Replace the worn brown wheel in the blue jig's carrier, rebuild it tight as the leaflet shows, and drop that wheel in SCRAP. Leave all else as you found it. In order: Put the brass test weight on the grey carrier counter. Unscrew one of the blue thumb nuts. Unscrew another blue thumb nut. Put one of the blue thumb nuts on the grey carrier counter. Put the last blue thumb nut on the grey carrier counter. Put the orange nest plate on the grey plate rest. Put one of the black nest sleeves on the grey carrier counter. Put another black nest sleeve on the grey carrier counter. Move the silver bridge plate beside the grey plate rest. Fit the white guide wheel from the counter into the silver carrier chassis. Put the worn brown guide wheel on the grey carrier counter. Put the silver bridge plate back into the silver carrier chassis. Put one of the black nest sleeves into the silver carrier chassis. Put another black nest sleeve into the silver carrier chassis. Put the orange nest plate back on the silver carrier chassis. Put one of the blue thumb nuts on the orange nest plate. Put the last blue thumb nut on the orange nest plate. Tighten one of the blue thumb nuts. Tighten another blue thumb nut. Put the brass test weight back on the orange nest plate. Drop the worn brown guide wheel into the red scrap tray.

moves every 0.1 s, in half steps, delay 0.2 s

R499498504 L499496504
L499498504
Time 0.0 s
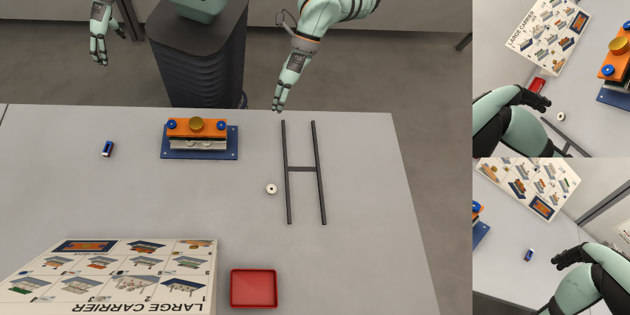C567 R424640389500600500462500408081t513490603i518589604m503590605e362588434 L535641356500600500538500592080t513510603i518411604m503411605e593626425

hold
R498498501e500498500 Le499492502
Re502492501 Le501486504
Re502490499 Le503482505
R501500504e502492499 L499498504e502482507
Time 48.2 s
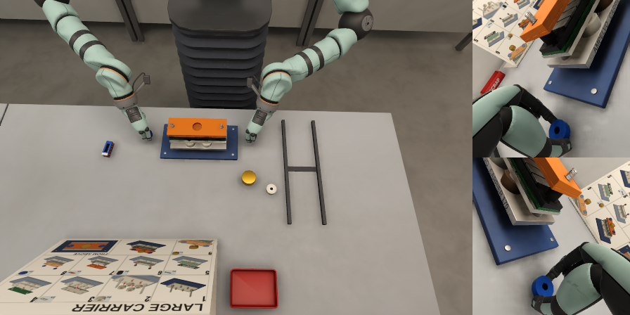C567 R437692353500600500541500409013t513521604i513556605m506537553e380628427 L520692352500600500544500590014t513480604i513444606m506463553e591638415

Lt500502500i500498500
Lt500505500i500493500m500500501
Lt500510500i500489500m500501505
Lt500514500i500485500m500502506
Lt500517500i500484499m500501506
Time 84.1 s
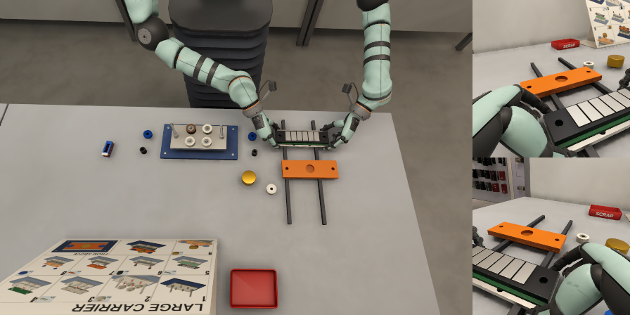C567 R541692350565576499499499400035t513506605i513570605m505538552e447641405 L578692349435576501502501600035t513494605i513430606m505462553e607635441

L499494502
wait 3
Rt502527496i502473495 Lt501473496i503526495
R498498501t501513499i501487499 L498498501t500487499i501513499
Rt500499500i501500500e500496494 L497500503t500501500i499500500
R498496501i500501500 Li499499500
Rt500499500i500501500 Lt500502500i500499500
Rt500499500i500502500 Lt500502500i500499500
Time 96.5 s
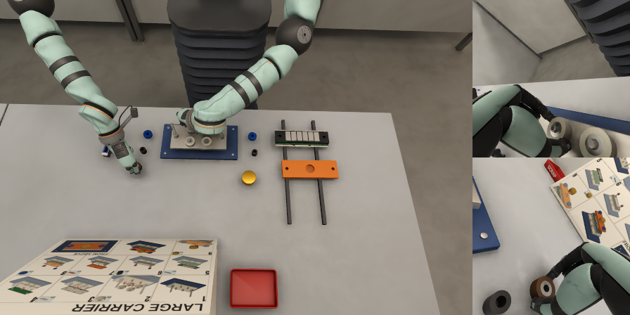C567 R432693325500600500541500409015t512519604i513556605m505538553e386611399 L472683353500600500581500441014t512479604i513442605m505462552e542623385

R501496502t500498500i500502500 L501496502t501503500i500498500
Rt500495500i500506500m500500501 Lt500505500i500495500m500500501
Rt500490500i500511500m500499504 Lt500511500i500489499m500501505
Rt500486500i500515500m500500505 Lt499515501i500486500
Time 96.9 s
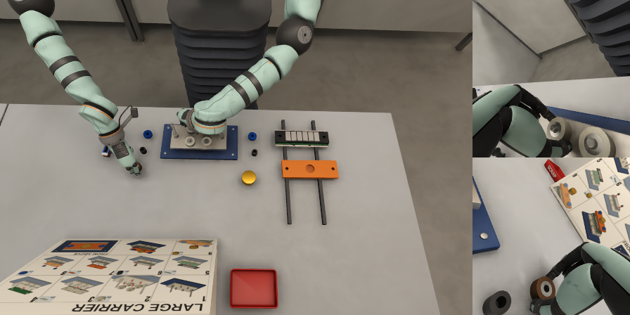C567 R432693325500600500541500409019t512517604i512559605m505538553e386611399 L473683353500600500581500441018t513481604i512439605m505462552e542623385

Rt500483500i500518500m500500505 Lt500518500i500483500m500500505
Ri500514500m500500505 Lm500500505
Rt501493500m500499504 Lm500500505
hold
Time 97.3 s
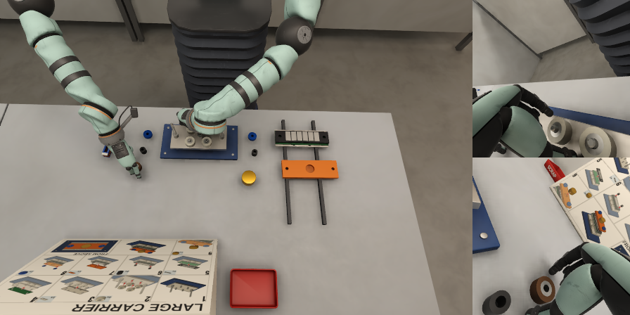C567 R432693325500600500541500409040t512504605i512574605m505537558e386611399 L473683353500600500581500441039t512496605i512425606m505463557e542623385

hold
hold
hold
R501494502 L501494502
R501474502 L501474502
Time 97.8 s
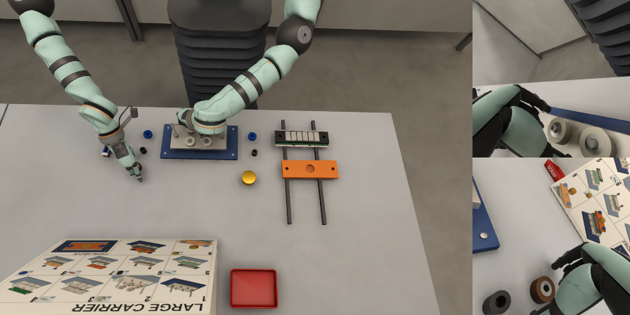C567 R432693325500600500541500409050t513496605i512582605m505536562e386611399 L473683353500600500581500441050t513503604i512418605m505463562e542623385

R503448503e485466496 L503450503
R510422503502504494500 L504430501
R517402507503506490500 L504420501
R540398513504508486500 L505428503502498501500
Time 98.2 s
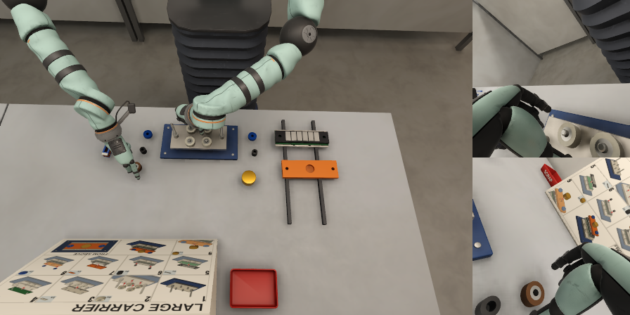C567 R432685325500600500540500409050t513496605i512582605m505536562e384608399 L472675353500600500581500441050t513503604i512418605m505463562e544622384

R570402518504510485500 L512442503504494501500
R593420525505510483500 L541458501504490501500
R608440529503510480500 L573470499506486502500
R618460531504512478500 L594480498509480504500
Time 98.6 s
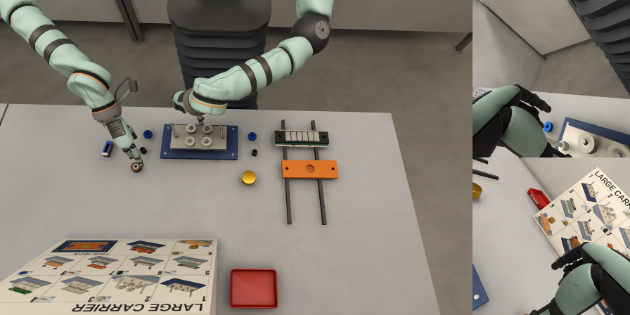C567 R443664328511599501534498406050t513497605i512582605m505536562e380599399 L474661353499600501583501444050t513503604i512418605m505463562e549617381

R622472532506514477500e543532472 L602486498511474507500
R624482533506512479500e554538469 L594490498516462508500
R622490532503510482500 L583494497520450509500
R619496534503510482500 L585496498522444510500
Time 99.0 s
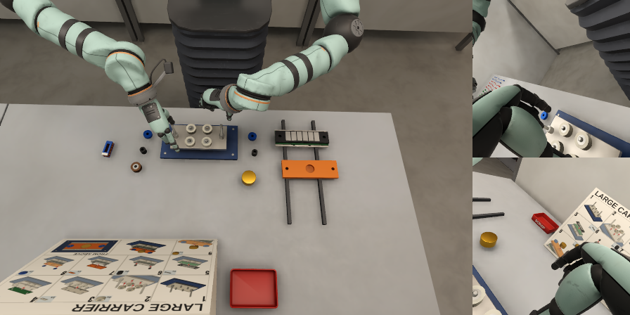C567 R470656334527596503524496403050t513497605i512582605m505536562e387603394 L494657352495600506592507461050t513503604i512418605m505463562e570619383

R619500534503510482500 L593496500522442510500
R622506532503512482500 L606498499522444510500
R619514534503512480500e592558497 L616500498522444512500
R617526533502512478500e593558508 L625500498520444511500
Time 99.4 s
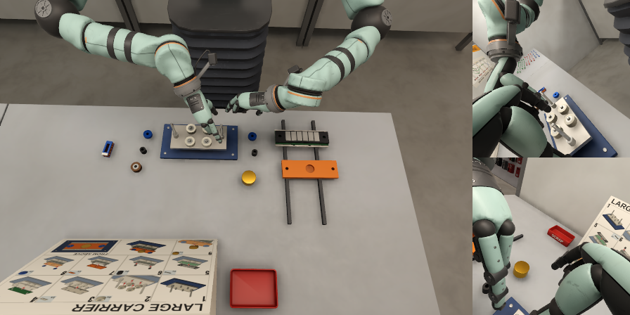C567 R497656341540591503515496401050t513497605i512582605m505536562e403615389 L514656352482597518598518504050t513503604i512418605m505463562e590622395

R614538532502512478500e594560521 L625502498520444509500
R600558529504512478500e591558532 L614506499522444510500
R583578524503512480500e580554542 L603510500522444510500
R551592518500510484500e559546544 L591514499520444509500
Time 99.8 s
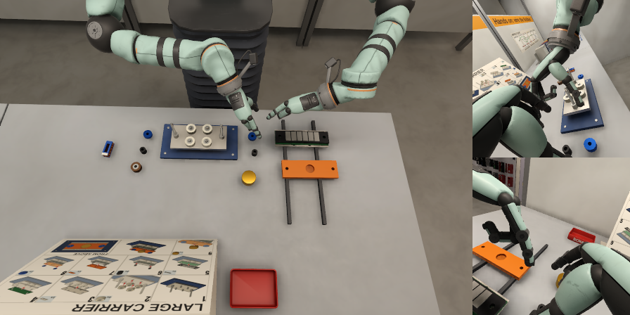C567 R524664348555584501505498400050t513497605i512582605m505536562e424628390 L541657351465591521585521549050t513503604i512418605m505463562e609620413

R522596510499508487500e537538541 L581516501520444509500
R505578505500504492500 L576520502518446509500
R495554503 L581528501518450509500
R494528500 L587548500516454508500
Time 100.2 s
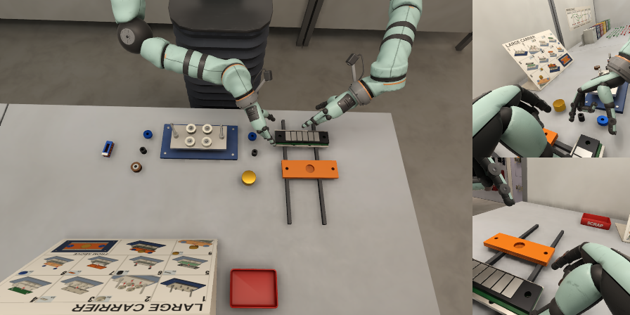C567 R535683350564577499498499400050t513497605i512582605m505536562e437637399 L561660351449584517554516583050t513503604i512418605m505463562e618617428

L589570501514456508500
L570586502515456506500
L543592503515458506500
L517576505511470505500
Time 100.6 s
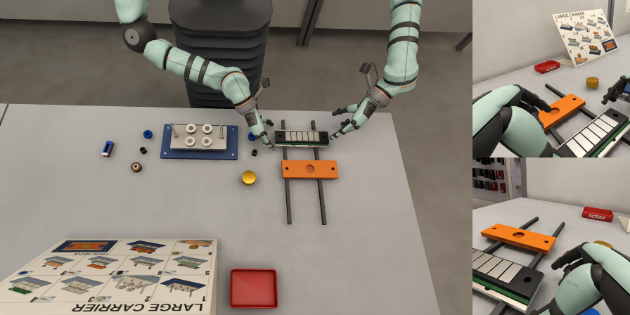C567 R535689350564577498498499400050t513497605i512582605m505536562e439640401 L580673350439579507520507598050t513503604i512418605m505463562e619619438

L501552504506484502500
L495526503
hold
L498498501
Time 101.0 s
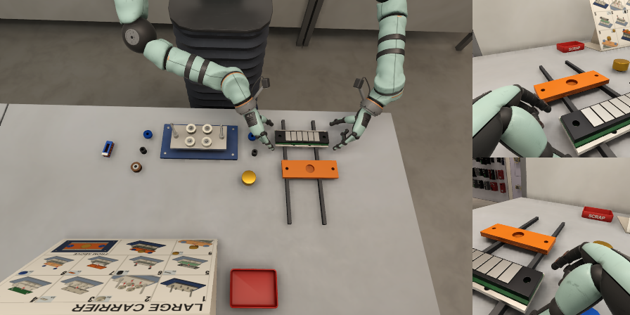C567 R535689350564577498498499400050t513497605i512582605m505536562e439640401 L584688350435576501501500600050t513503604i512418605m505463562e614626440

hold
hold
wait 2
R496498501 L494496500
hold
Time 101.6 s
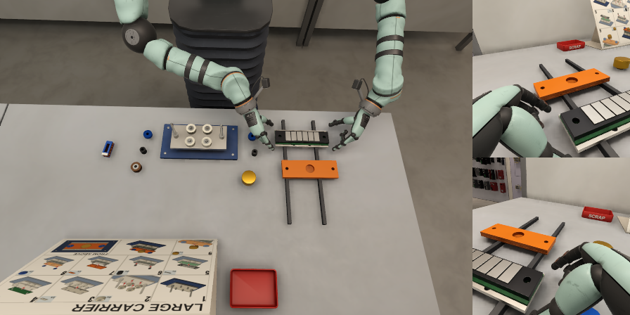C567 R535689350564577498498499400050t513497605i512582605m505536562e439640401 L584688350436576500501500600050t513503604i512418605m505463562e614627440

hold
R506502502 L491502502
R514506502 L484508500501500498500
R516506502 L480508499
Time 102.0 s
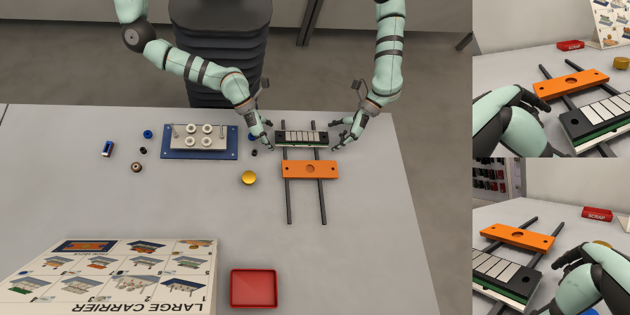C567 R535689350564577498498499400050t513497605i512582605m505536562e439640401 L583689350436576500501500600050t513503604i512418605m505463562e614627440

R518506503 L479504501
R516504502 L481502501
R514498502 L483500502
R506496502 L489498503
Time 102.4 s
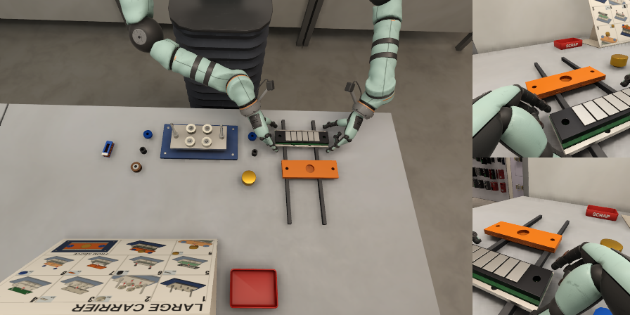C567 R539691350564577498498499400050t513497605i512582605m505536562e444640402 L579691350436577501501500600050t513503604i512418605m505463562e613628439

R501498502
hold
R498496501 L498496501
Rt500502500i501497500 Lt500496500i501502500
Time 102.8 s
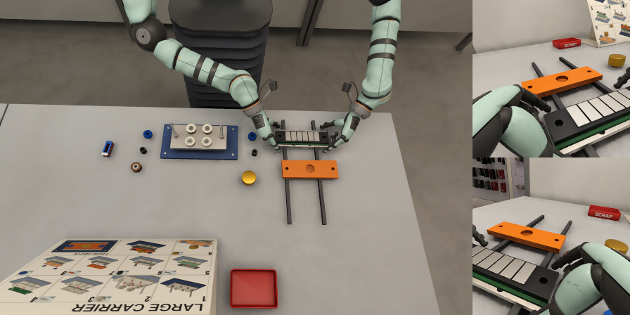C567 R541691350564577498498499400050t513497605i512582605m505536562e446639402 L578691350436577501501500600050t513503604i512418605m505463562e613628439

Rt500504500i501495500 Lt500494500i501504500
Ri500495500 L498498501t500494500i501504500
Rt500504500i500495500 Lt500494500i500504500
Rt500504500i500495500 Lt500494500i500504500
Ri500495500 Lt500495500i500504500
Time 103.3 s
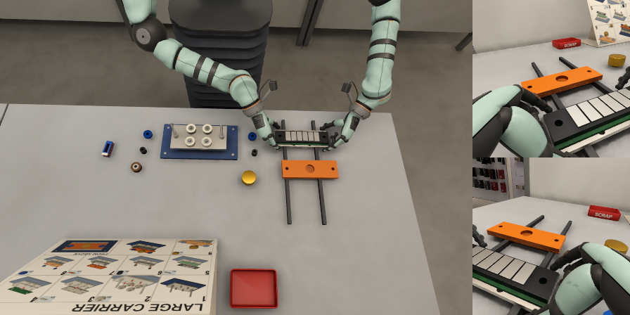C567 R540691350564577498498499400044t513500605i513577605m505536562e446639402 L578691349436577501501500600042t513498604i513422605m505463562e612629439

Rt500503500i500495500 Lt499500500i500504500
Rt500503500i500499500 L499496502t500501500i500504500
Rt500503500 Lt500496500
Rt500499500i500498500 Lt501484499i501514499m500500498
Rt500509500i500488500m500500499 Lt501474497i501524497m500500497
Rt501520498i502478497m500500498 Lt502472496i502527496
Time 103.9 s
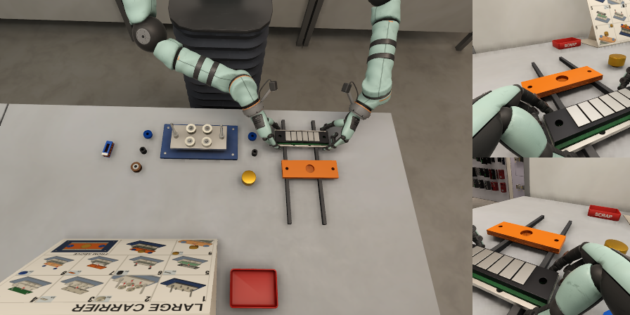C567 R540691350564577498498499400038t513504605i513573605m505536562e446639402 L578691349436577501501500600037t513495604i513427605m505463562e612629439

Rt501528496i502472494m500500497 Lt502471495i502529495m500500497
Lm500500497
Rt501529495i502472494m500500497
Ri503472494 Lt502471494m500500497
Rm500500497
hold
